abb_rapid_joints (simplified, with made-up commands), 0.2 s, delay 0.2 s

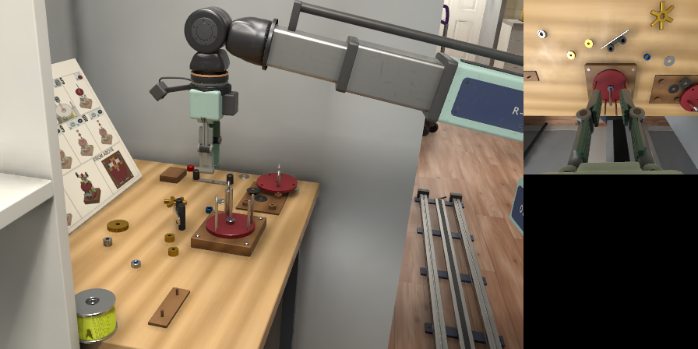R joints 1 100 128 100 0 -101 4, 725 -17 144, -1 0 -100, -9 -100 0, 26. Torso joints 620. Base. Camera 557 847 466, 8 -93 -36, -99 -10 4
MoveAbsJ [1.5,100.1,128.3,100.4,0.1,-100.7,3.7], v10, fine, tool0;
g_MoveTo 26.5;
Set_torso [620.1];
Set_base [0.0,0.0,0.0];

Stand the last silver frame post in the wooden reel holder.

MoveAbsJ [-5.2,98.8,165.2,138.0,0.0,-99.4,3.7], v800, fine, tool0;
Set_base [0.0,-0.2,0.0];
